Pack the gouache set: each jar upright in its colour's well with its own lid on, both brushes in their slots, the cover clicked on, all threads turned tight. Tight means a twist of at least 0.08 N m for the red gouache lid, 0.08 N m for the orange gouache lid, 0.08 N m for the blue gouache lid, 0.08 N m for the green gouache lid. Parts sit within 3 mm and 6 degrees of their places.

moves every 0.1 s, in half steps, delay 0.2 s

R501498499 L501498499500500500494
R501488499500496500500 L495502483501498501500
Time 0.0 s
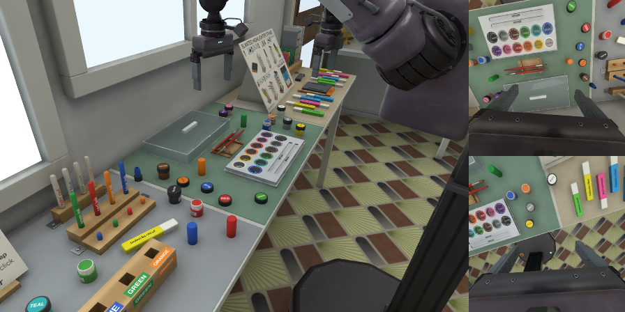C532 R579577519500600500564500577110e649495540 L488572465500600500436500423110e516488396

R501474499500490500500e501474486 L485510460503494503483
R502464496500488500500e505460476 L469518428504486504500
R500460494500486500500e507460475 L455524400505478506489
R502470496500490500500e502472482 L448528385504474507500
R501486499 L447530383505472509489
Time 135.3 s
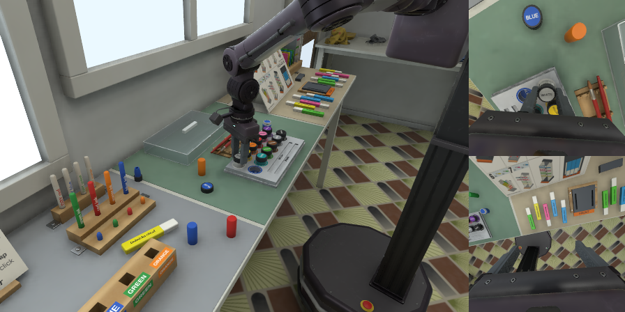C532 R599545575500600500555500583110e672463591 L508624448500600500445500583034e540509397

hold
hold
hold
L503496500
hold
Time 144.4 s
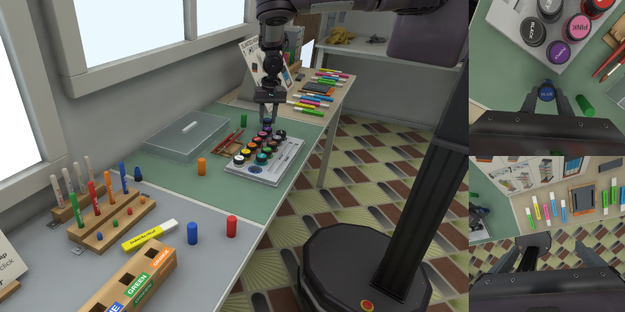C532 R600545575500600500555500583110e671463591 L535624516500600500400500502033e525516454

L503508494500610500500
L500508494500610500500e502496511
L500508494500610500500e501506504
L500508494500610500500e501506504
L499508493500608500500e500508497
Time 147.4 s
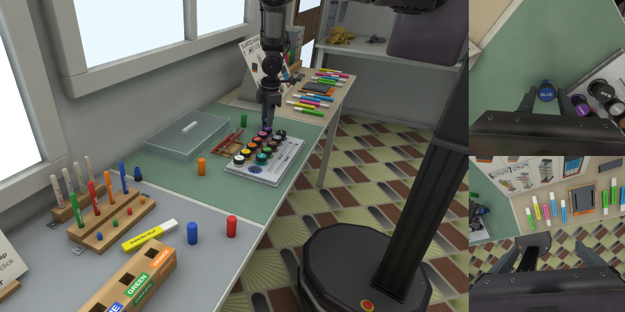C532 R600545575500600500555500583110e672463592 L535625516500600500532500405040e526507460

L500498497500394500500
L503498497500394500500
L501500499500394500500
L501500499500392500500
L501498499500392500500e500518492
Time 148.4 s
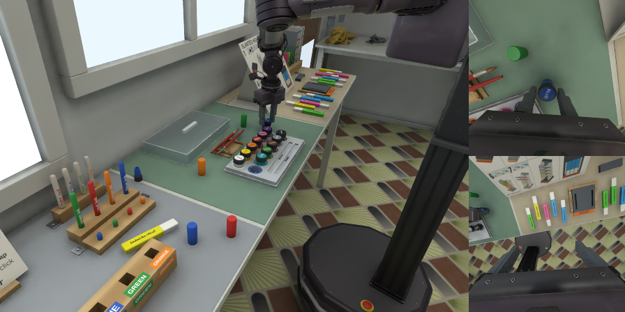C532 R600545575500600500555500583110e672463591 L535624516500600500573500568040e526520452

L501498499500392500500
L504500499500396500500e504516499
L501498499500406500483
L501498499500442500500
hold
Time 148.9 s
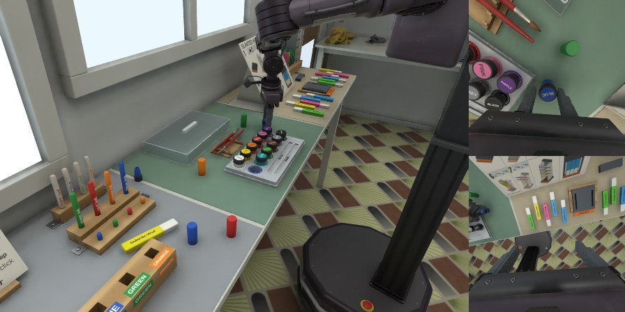C532 R600545575500600500555500583110e672463591 L535624516500600500482500598040e527526449

hold
L501500499500506500500
L501504499500526500500
L501508499500552500500
L501512499500580500500
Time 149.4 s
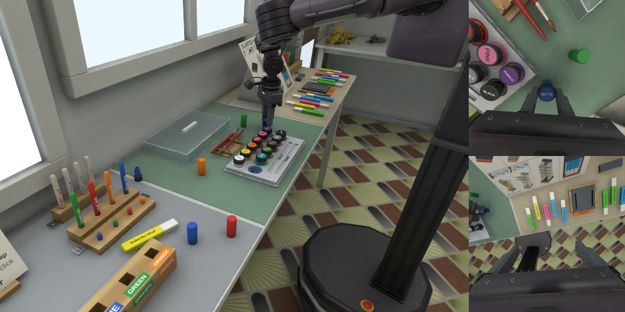C532 R600545575500600500555500583110e672463591 L535624516500600500469500595034e527527448

L501516499500600500500
L501520499500610500500e498484518
L501524499500612500500e498484518
L501524499500610500500e499488520
L501524499500610500500e499486517
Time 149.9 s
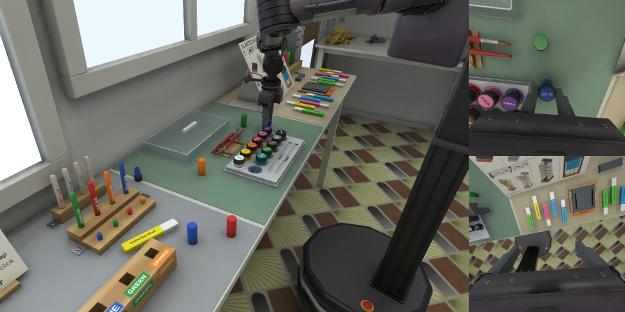C532 R600545575500600500555500583110e671463591 L535624516500600500551500586034e526523451

L501524499500612500500e501488518
L501524499500612500500e501486518
L501524499500612500500e501484518
L503522497500610500500e502486523
L503522497500610500500e502484520
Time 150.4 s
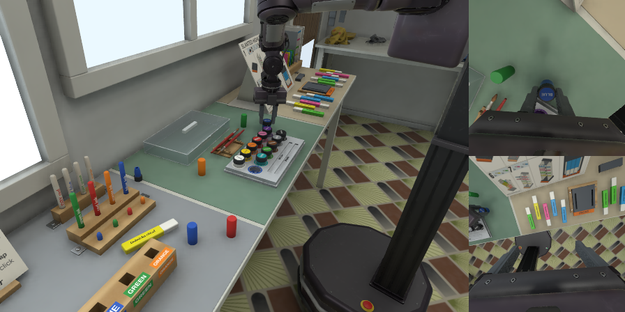C532 R600545575500600500555500583110e671463591 L535625516500600500600500498034e525516454

L501522499500612500500e502494514
L502522496500612500500e502502511
L502518493499608499500
L502508493499592499500
L502498493500570500500
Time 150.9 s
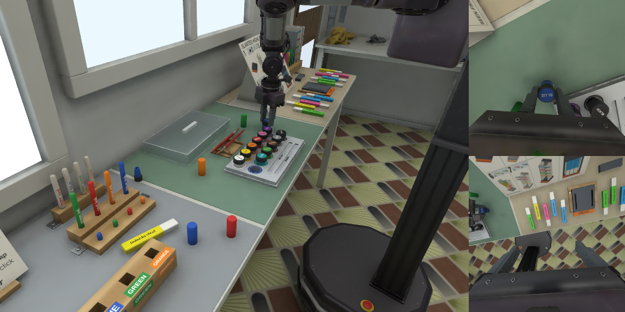C532 R600545575500600500555500583110e671463591 L535625517500600501549501413034e525511458

L503496494500538500500
L503496497500512500500
hold
hold
hold
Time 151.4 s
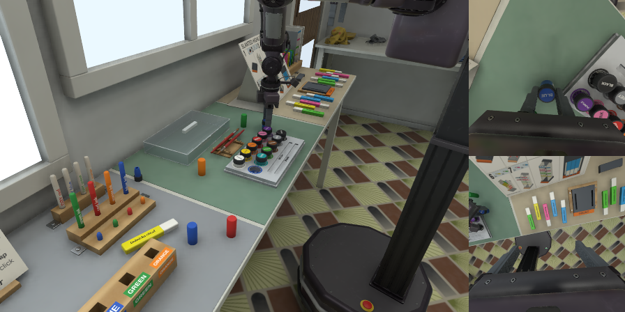C532 R599545575500600500555500583110e672463591 L535625516500600500509500400033e526507460

hold
hold
L500500497
hold
hold
hold
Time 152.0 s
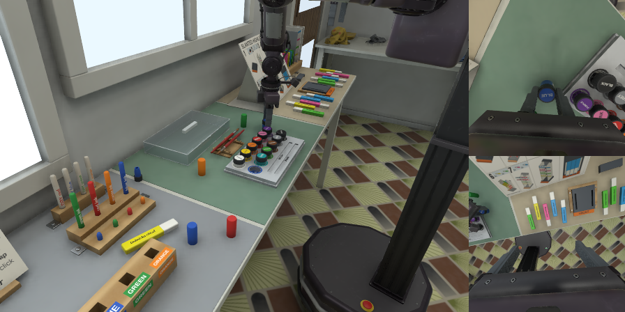C532 R600545575500600500555500583110e672463591 L535625516500600500509500400033e526507459

L501458499
L500420494
L497412476500492500500
L492426450500482500500
L484452417500472500500
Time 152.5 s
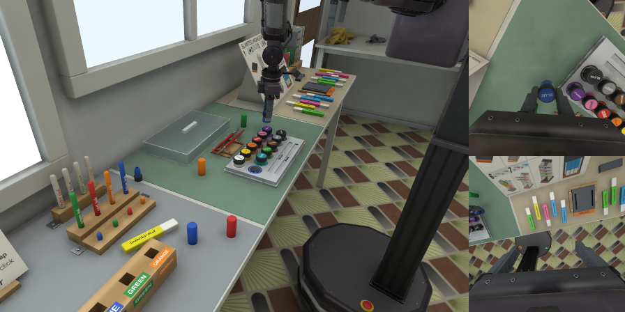C532 R600545575500600500555500583110e672463591 L535614515500600501510501400033e525502456

L478480390499462499500
L476494379499454499500e513518375
L476500379500452500500e525536371
L477500377499450501500e539536374
L477500377499448501500
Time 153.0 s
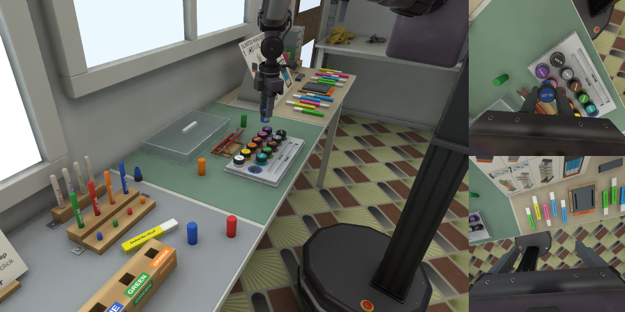C532 R599545575500600500555500583110e672463591 L529605489500600501543500410033e526498428

L477500380500448500500
L477500380499452499500
L480506383497456500500
L479514392499462501500
L488528427499472501500
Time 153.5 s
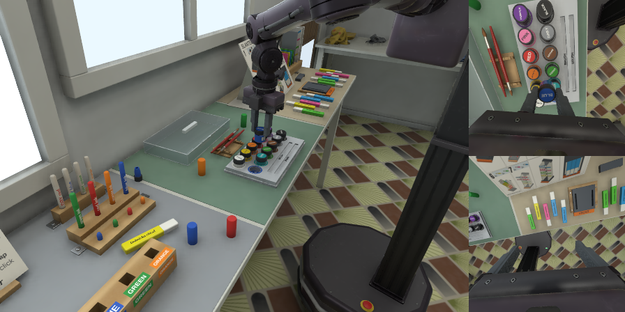C532 R600545575500600500555500583110e672463591 L522606455501600501579500439033e543506394

L496538466499484501500
L500526492500494500500
L500506500500498500500
L501498501
hold
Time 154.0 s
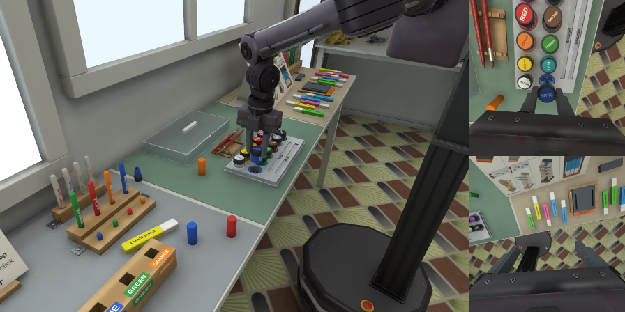C532 R599545575500600500555500583110e671463591 L520613442500600500589500455033e552509385

hold
hold
hold
L503526503
L504552502
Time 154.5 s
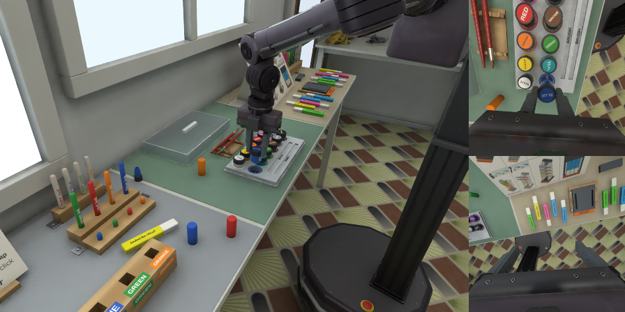C532 R599545575500600500555500583110e671463591 L520613442500600500589500455033e552509385

L504552502
L503538500501500501510
L503520500501500501508
hold
hold
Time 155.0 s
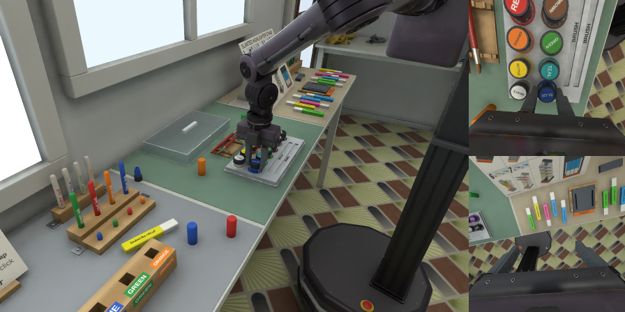C532 R599545575500600500555500583110e671463591 L520624442500600500589500455033e547509389

hold
L503498500
hold
hold
hold
hold
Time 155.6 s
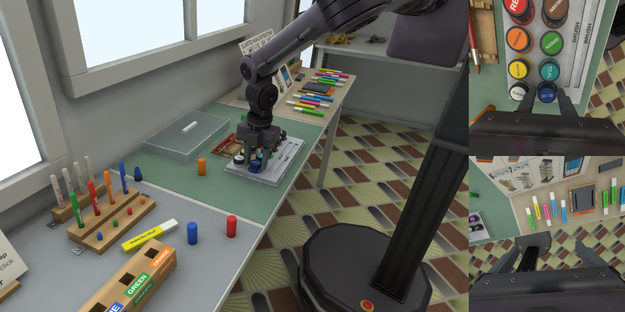C532 R599545575500600500555500583110e671463591 L520624442500600500589500455041e547509390

hold
L503498500
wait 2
L503464500
L503436500
L503440500
L500460508500500500489
L477482551
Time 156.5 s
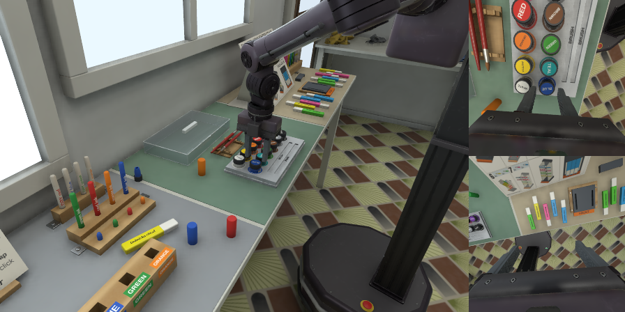C532 R599545575500600500555500583110e671463591 L520616442500600500589500455041e551509386

L453496597499500499483
Re496500498 L442502621e406498611
L444502625e423502614
L448502621
L448502612
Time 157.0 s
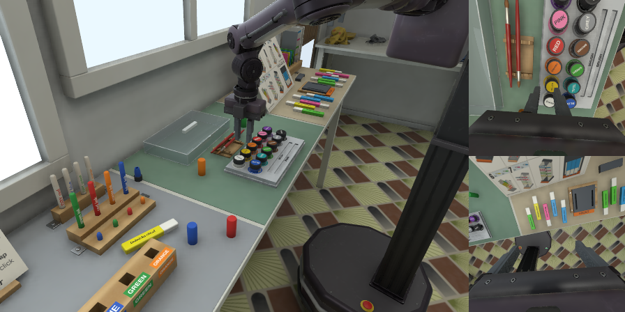C532 R599545575500600500555500583110e671463591 L509613463501600500589499455024e537508401

L461512585
L476520554
L489514524
L498504504
hold
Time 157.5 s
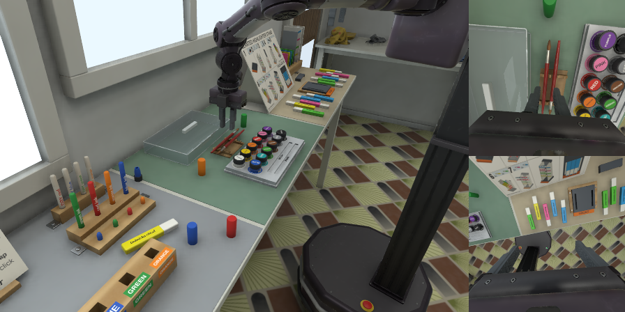C532 R599545575500600500555500583110e672463591 L498617487501600500589499455024e526510428

hold
hold
hold
L500524500
L500550500
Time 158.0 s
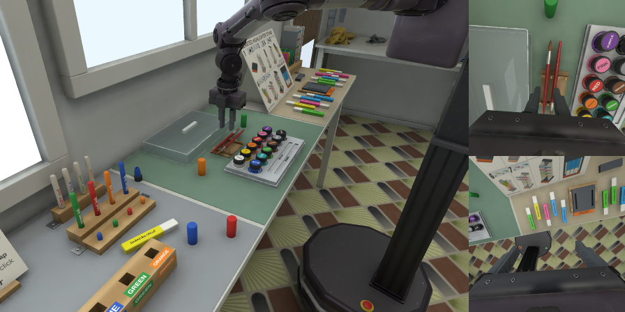C532 R600545575500600500555500583110e672463591 L498617487500600500589500455024e526510429

L501552499500502500500
L501538499
L501518499501500501500
L503510497501500501475
L503512497
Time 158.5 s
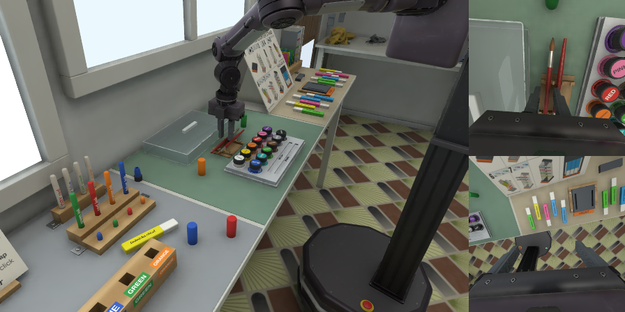C532 R600545575500600500555500583110e672463591 L497626487501600500589499455024e525515432

hold
hold
hold
hold
hold
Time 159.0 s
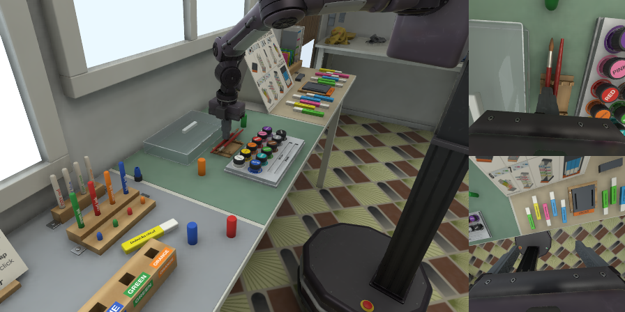C532 R600545575500600500555500583110e671463591 L498626487500600500589500455000e525515432

hold
L503512497500500500524
hold
hold
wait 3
L506512495
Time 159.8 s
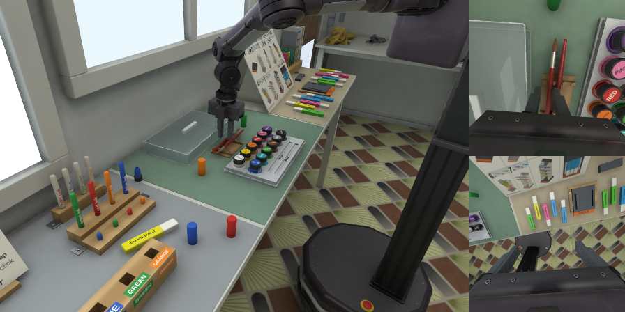C532 R600545575500600500555500583110e671463591 L497626487500600501589500455024e525515432

hold
hold
L507494493
L506476492
L503460494
L506458495499500501500
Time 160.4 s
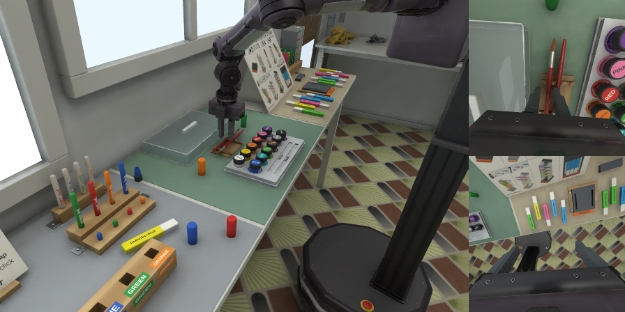C532 R600545575500600500555500583110e672463591 L498626487501600500589499454024e525515432

L506474497
L503490500
hold
hold
hold
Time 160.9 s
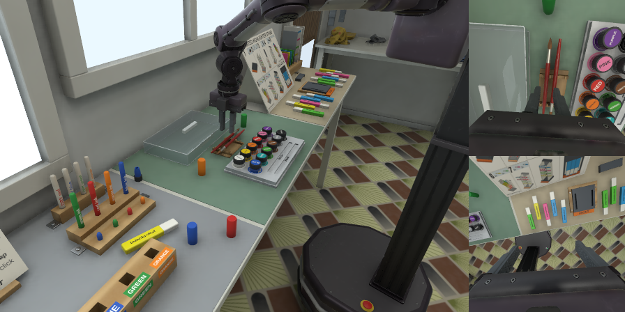C532 R600545575500600500555500583110e672463591 L498619486500600500589500454024e526511428

hold
L504518502
L504540504
L503542503
L503530500
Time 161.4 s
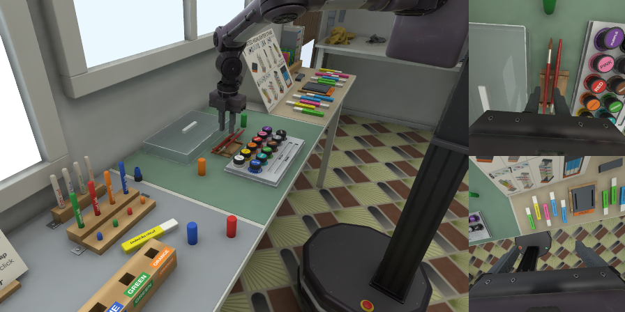C532 R600545575500600500555500583110e672463591 L498620486500600500589500455024e526512429

L503516500
L503510497501500501476
hold
hold
L503510497500500500500
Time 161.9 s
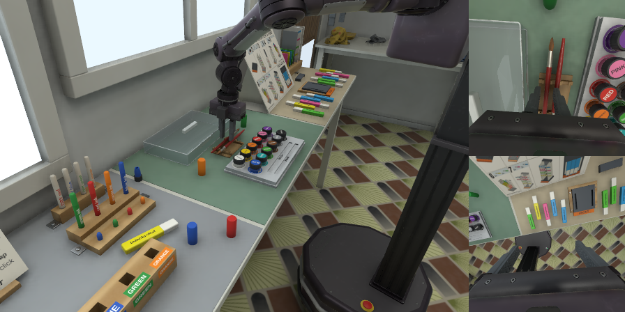C532 R600545575500600500555500583110e672463591 L498626487500600500589500455024e525515432

hold
L503510497
hold
hold
L503510497500500500524
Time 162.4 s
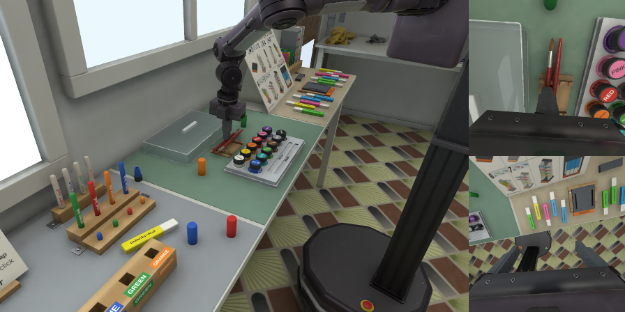C532 R600545575500600500555500583110e671463591 L498626487500600500589500455000e525515431

hold
hold
hold
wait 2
L506512495
hold
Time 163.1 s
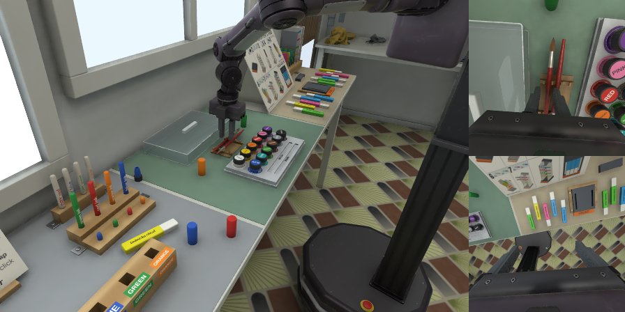C532 R600545575500600500555500583110e672463591 L498626487500600500589500455024e525515431

hold
hold
hold
L500492497
L500476497
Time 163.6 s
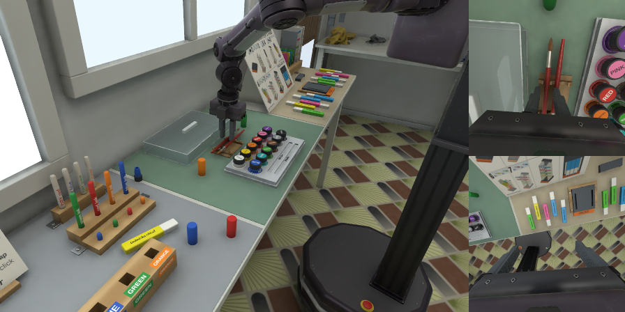C532 R600545575500600500555500583110e672463591 L498626487501600500589500455024e525515432

L500460497
L503458497
L501472499
Le497488511
L503498500
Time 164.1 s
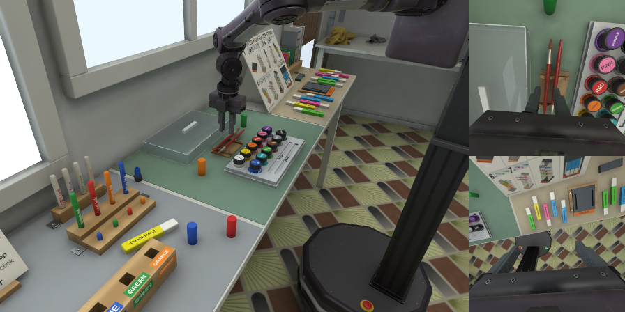C532 R599545575500600500555500583110e672463591 L498619486500600500589500455024e526512428

hold
L503502500
L503520500
L503538503
L503540500
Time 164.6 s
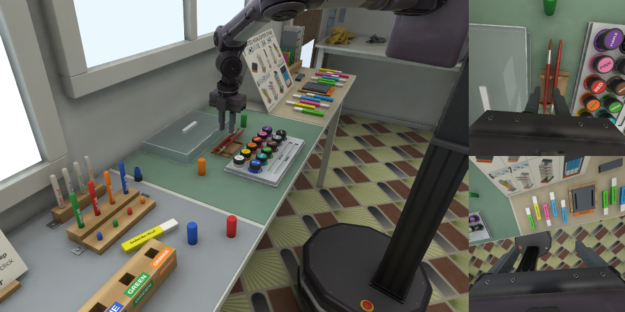C532 R599545575500600500555500583110e672463591 L498619486500600500589500455024e526510429

L503532500
L503518500
L503512500500500500476
hold
hold
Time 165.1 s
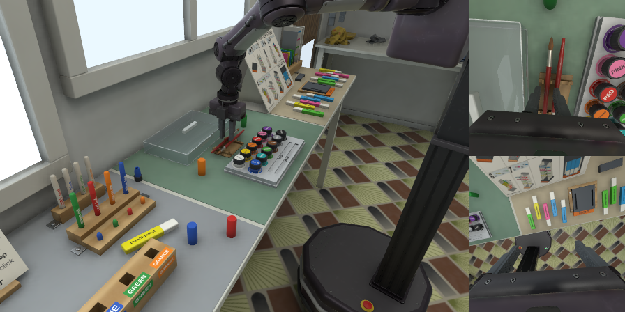C532 R600545575500600500555500583110e672463591 L498626487500600500589500455024e525514432

hold
hold
hold
hold
hold
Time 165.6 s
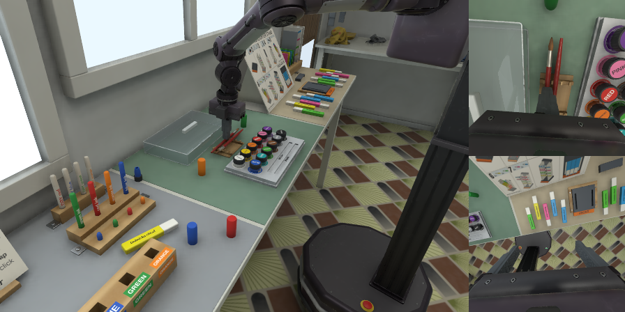C532 R600545575500600500555500583110e671463591 L498626487500600500589500455000e525514433

hold
hold
L507512496499500499524
hold
hold
hold
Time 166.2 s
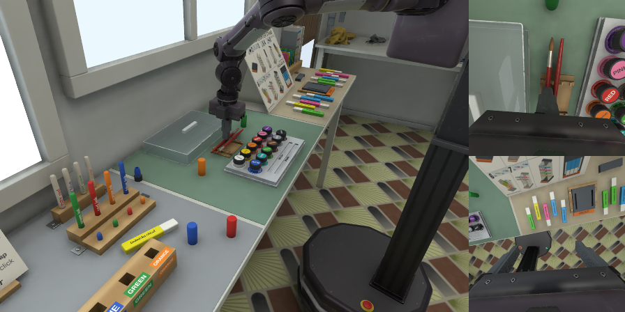C532 R600545575500600500555500583110e672463591 L498626487500600500589500455000e525514432

L506510495
hold
hold
hold
hold
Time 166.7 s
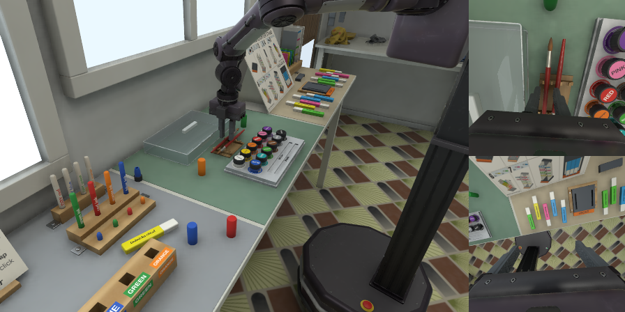C532 R600545575500600500555500583110e672463591 L498626487501600500589499455024e525514433

L502494496
L502476496
L500460497
L503456497501498501500
L503472497
